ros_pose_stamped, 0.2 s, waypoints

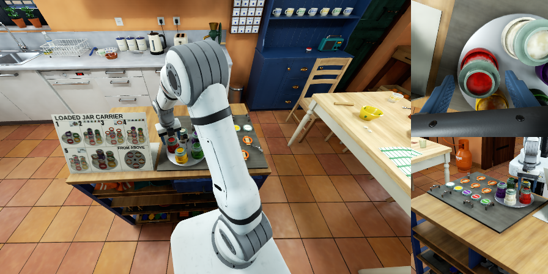R 552 145 101, 6 1 -100, 16 -99 0, 70. Camera 0 127 686, 65 -20 -73, -29 -96 0
pose: {position: {x: 0.5524, y: 0.1454, z: 0.1013}, orientation: {x: -0.997, y: -0.078, z: -0.028, w: 0.001}}
gripper: {position: 0.0697}

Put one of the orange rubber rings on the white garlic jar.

pose: {position: {x: 0.5517, y: 0.1440, z: 0.1470}, orientation: {x: -0.997, y: -0.078, z: -0.027, w: 0.002}}
gripper: {position: 0.0716}
